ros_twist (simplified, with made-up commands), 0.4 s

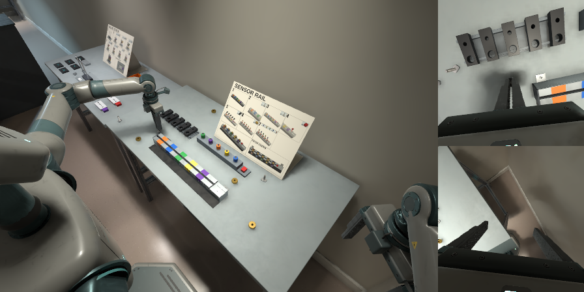R 525 -498 244, 0 0 -100, -65 -76 0, 128. L 578 501 33, 0 0 -100, -8 -100 0, 6. Base. Camera 174 -387 814, 48 51 -71, 71 -70 -1

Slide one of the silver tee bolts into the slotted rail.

right_twist: {linear: {x: 0.000, y: 0.000, z: 0.000}, angular: {x: 0.00, y: 0.00, z: 0.00}}
right_gripper: {position: 0.128}
left_twist: {linear: {x: -0.003, y: -0.035, z: 0.128}, angular: {x: 0.00, y: 0.01, z: -0.11}}
left_gripper: {position: 0.000}
cmd_vel: {linear: {x: 0.000, y: 0.000}, angular: {z: 0.000}}
